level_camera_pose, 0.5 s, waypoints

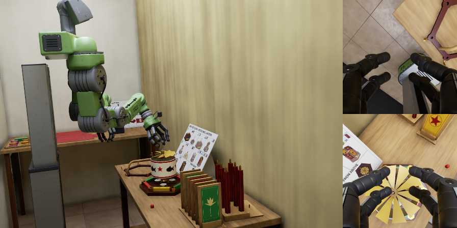R -66 388 1725, 47 82 -33, -58 1 -81, 28, tips 19 -22 147, 18 22 146, -18 22 147, -18 -22 146. L -433 442 2121, 0 100 -1, 89 0 -46, 30, tips 18 23 147, 18 -23 147, -18 -23 147, -18 23 147. Base. Camera 642, -1 14 99, 100 6 0
R483597681547582467442501419028t500500500i500500500m500500500r500500500 L392611780500600499589500454030t500500500i500500500m500500500r500500500 B500500500

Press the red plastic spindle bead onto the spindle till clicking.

R480608657537593497492500400028i500500501m500501500 L392610780500600499589500454030
